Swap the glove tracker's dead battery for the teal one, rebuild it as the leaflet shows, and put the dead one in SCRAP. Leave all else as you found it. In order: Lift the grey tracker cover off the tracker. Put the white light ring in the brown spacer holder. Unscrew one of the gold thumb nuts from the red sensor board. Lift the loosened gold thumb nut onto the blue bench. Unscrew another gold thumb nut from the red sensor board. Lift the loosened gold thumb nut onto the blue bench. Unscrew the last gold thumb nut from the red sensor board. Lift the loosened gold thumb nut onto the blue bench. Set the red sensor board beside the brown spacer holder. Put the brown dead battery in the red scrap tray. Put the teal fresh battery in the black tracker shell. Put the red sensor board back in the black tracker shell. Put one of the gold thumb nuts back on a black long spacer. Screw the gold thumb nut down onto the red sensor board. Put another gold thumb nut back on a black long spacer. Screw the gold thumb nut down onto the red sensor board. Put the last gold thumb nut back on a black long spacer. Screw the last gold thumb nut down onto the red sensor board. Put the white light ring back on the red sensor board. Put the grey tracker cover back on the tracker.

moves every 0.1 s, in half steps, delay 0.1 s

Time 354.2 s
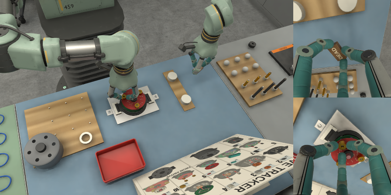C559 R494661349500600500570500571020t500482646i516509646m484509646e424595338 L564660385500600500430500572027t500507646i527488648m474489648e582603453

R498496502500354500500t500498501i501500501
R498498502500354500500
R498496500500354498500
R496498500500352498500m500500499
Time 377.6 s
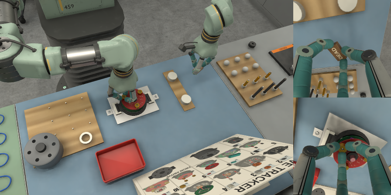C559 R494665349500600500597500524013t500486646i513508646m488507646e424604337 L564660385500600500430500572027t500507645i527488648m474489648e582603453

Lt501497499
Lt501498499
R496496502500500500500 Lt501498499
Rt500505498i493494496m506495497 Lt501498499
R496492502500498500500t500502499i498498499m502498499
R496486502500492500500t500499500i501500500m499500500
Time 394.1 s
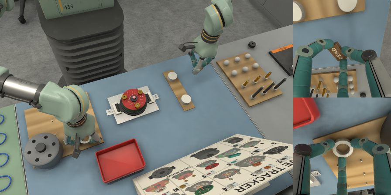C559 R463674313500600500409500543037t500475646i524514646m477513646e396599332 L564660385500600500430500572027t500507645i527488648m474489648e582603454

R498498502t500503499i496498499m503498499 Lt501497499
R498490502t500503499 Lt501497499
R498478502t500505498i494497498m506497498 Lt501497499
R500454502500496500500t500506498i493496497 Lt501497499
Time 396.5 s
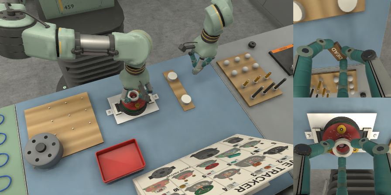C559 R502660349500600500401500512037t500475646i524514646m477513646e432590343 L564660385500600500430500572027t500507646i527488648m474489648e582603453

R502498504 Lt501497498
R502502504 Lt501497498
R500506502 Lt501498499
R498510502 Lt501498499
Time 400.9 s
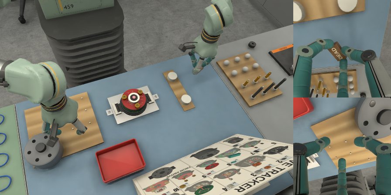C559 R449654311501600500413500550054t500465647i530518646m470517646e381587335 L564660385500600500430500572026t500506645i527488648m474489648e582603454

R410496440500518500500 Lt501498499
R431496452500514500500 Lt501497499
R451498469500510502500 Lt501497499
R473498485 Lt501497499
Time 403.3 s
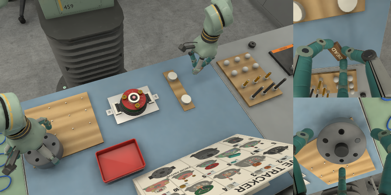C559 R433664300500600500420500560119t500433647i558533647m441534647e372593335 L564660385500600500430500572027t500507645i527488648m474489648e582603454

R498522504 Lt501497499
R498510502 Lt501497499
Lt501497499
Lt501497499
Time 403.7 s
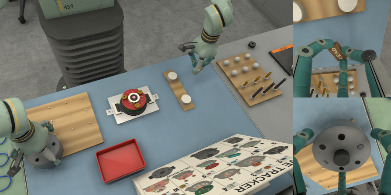C559 R433669300500600500420500560119t500433647i558533647m441534647e372596334 L564660385500600500430500572027t500507646i527488648m474489648e582603454

Lt501498499
Lt501498499
Rt500506500i496498500m505497500
hold
Ri495498500
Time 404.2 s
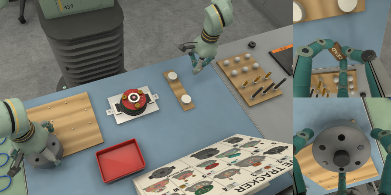C559 R433669300500600500420500560114t500435647i557533647m443533647e373596334 L564660385500600500430500572027t500507646i527488648m474489648e582603454

Ri495497500m505497500
Ri495497500m505497500 Lt501497498
Rt500501500i496497500 Lt501497498
Rt500503500i495497500m505497500 Lt501497499
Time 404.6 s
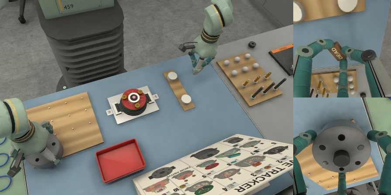C559 R433669300500600500420500560104t500438647i551530646m449529646e373596334 L564660385500600500430500572026t500506645i527488648m474489648e582603454

Rt500504500i499500500m501500500 Lt501498499
Rt500504500 Lt501498499
Rt500506500i491495500m509495500 Lt501497499
Rt500512500i481488499m519489499 Lt501497499i479505492
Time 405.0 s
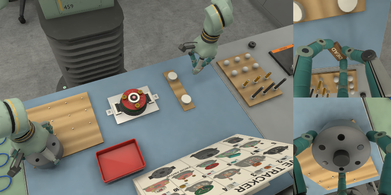C559 R433669300500600500420500560102t500441647i551530646m450529646e373596334 L564660385500600500430500572027t500507646i527488648m474489648e582603454

Rt500518499i473484496m527484496 Lt501497499
Rt500519499 Lt501497498
Ri474486497m525486497 Lt501497498
Lt501498498
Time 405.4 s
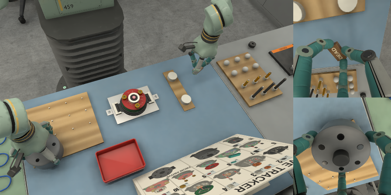C559 R433669300500600500420500560098t500441647i549528646m452527646e373596334 L564660385500600500430500572026t500506646i527488648m474489648e582603454

Lt501498499
Lt501498499
Lt501497499
R498492502 Lt501497499
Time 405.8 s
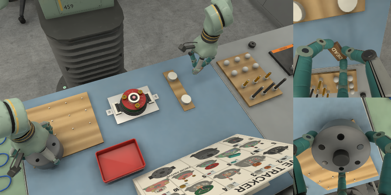C559 R433669300500600500420500560098t500441647i549528647m452527647e373596334 L564660385500600500430500572027t500507645i527488648m474489648e582603454

R498484502 Lt501497499
R500464502 Lt501497499
R500442504 Lt501497499
R515424514 Lt501497499
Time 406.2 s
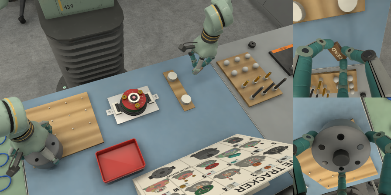C559 R433667300500600500420500560098t500441647i549528647m452527647e372595335 L564660385500600500430500572027t500507646i527488648m474489648e582603454

R535416530 Lt501497498
R563430547 Lt501497498
R584456561 Lt501497498
R597482573 Lt501498499
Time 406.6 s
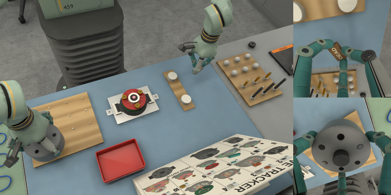C559 R440653305500600500420500560098t500441647i549528647m452527647e378587335 L564660385500600500430500572026t500506645i527488648m474489648e582603454

R601494575 Lt501498499
R602498577500502498500 Lt501498499
R601496575 Lt501497499
R600496577 Lt501497499
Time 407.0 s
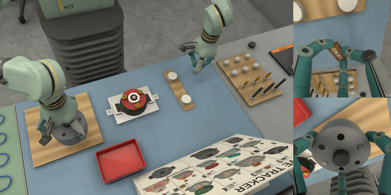C559 R458652317500600500420500560098t500441647i549528647m452527647e391586335 L564660385500600500430500572027t500507645i527488648m474489648e582603453

R600498577 Lt501497499
R602498577500500500500 Lt501497499
R603498575 Lt501497498
R601496575 Lt501497498
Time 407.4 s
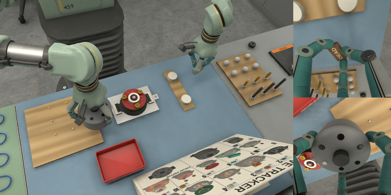C559 R474652329500600500420500560098t500441647i549528647m452527647e404586335 L564660385500600500430500572026t500507646i527488648m474489648e582603454

R601498575 Lt501498498
R597498575 Lt501498499
R591504570 Lt501498499
R572510556 Lt501497499
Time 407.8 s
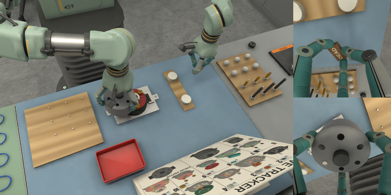C559 R492652342500600500420500560098t500441647i549528647m452527647e422586340 L564660385500600500430500572027t500507645i527488648m474489648e582603453

R545520535500502498500 Lt501497499
R518520516 Lt501497499
Lt501497499
R498504502 Lt501497499
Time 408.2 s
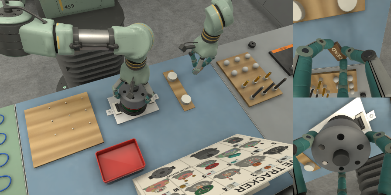C559 R503656349500600500421500561098t500441647i549528647m452527647e432589343 L564660385500600500430500572027t500507646i527488648m474489648e582603453

Lt501497499
Lt501497498
Lt501497498
R496498502 Lt501498498
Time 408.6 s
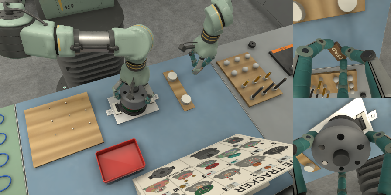C559 R503656349500600500421500561098t500441647i549528647m452527647e432589343 L564660385500600500430500572026t500506646i527488648m474489648e582603453

R494502501 Lt501498499
R494506501i476485496m525487496 Lt501498499
R494510501 Lt501497499
R496510502 Lt501497499
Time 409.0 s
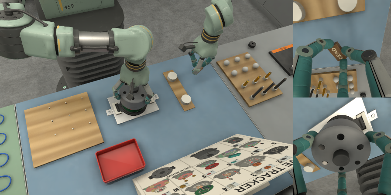C559 R502657349500600500421500561098t500441647i549528647m452527647e432590343 L564660385500600500430500572027t500507645i527488648m474489648e582603453

R496510502 Lt501497499
R498510502 Lt501497499
R498512502 Lt501497499
R498512502 Lt501497498
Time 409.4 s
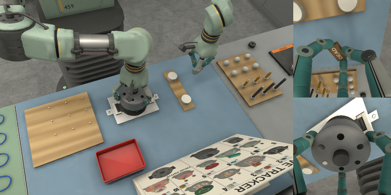C559 R502659349500600500421500561098t500441647i549527647m452528647e432591343 L564660385500600500430500572027t500507646i527488648m474489648e582603453

R496510502500500502500 Lt501497498
R496510502 Lt501498498
R498510502 Lt501498499i479504492
R498510500 Lt501498499
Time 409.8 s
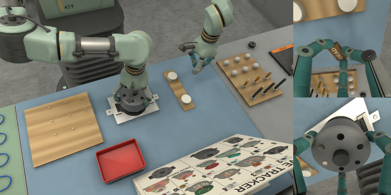C559 R502662349499600500421500561098t500441647i549527647m452528647e433592343 L564660385500600500430500572026t500507645i527488648m474489648e582603453

R498510500 Lt501497499
R496510500 Lt501497499
R496510502 Lt501497499
R496510502 Lt501497499
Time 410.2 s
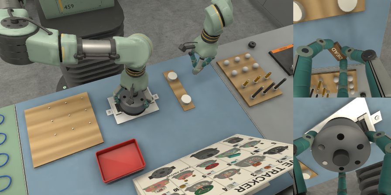C559 R502664349499600500421499561098t500441647i549527647m452528647e433594343 L564660385500600500430500572027t500507646i527488648m474489648e582603453

R498510502 Lt501497499
R498510502m524486496 Lt501497499
R498510502 Lt501497499
R498508502 Lt501497498
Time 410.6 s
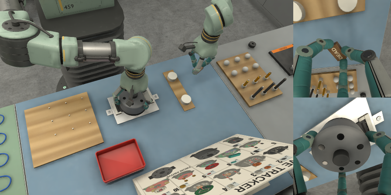C559 R502666349499600500421499561098t500441647i549527647m452528647e433595342 L564660385500600500430500572026t500507646i527488648m474489648e582603453

Lt501497498
Lt501498498
Lt501498499i479504493
Lt501498499
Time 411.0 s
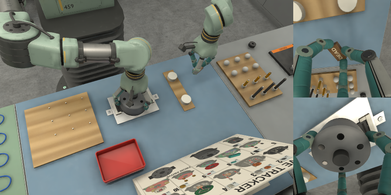C559 R502667349500600500421500561098t500441647i549527647m452527646e433596342 L564660385500600500430500572026t500506645i527488648m474489648e582603453

Lt501497499
R496500502t500510500i487493499m512493499 Lt501497499
Rt500501500i500500501m500500501 Lt501497499
Rt500499500i501501500m499501500 Lt501497499
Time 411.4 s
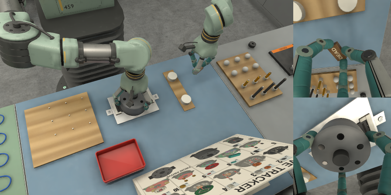C559 R502667349500600500421500561098t500441647i549527646m452527646e433596342 L564660385500600500430500572027t500507646i527488648m474489648e582603453

Rt500497500i502501500m498501500 Lt501497499
Rt500497500i503502500m497502500 Lt501498498
Rt500493500i506504500m492505500 Lt501498498
Rt500495500 Lt501498498
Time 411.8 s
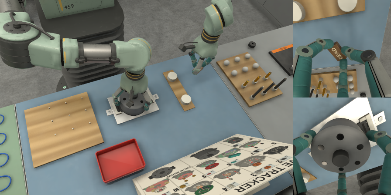C559 R502668349499600500421499561105t500437647i552529647m449529647e433596342 L564660385500600500430500572027t500507645i527488648m474489648e582603453

Rt500498500m495503500 Lt501497499
Lt501497499
Lt501497499
Lt501498499
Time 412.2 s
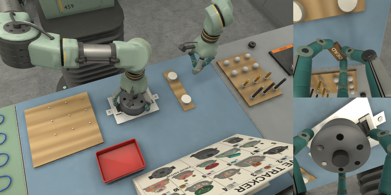C559 R502668349499600500421499561116t500434647i557532647m443533647e433596342 L564660385500600500430500572027t500507645i527488648m474489648e582603453

Ri500501500 Lt501498499
Lt501498499
Lt501497499
R498492502 Lt501497499
R498480502 Lt501497499
R498460502 L491496493500494500500t501497499
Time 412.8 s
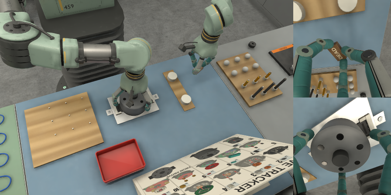C559 R502667349499600500421499561116t500434647i557533647m443533647e433596342 L564660385500600500430500572027t500507646i527488648m474489648e582603453

R496438502 L480492480502480502500t501497499
R480422502 L462488456504462504500t501497498
R449416507 L447482432503442506500t501497498
R417426509 L433480414503428508500t501498498
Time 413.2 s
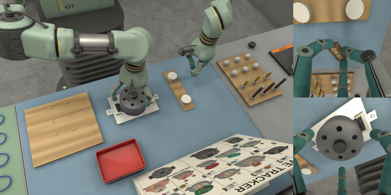C559 R499655350499600500421500561116t500434647i557533647m443533647e429588342 L559659379498600501418498557026t500506645i527488648m474489648e580603445

R392442515 L426476406503418508500t501498499
R379460517 L424478403503416510500t501498499
R373472519 L424478403501414510500t501498499e459520399
R371478518 L424480403499414512500t501497499e456528405
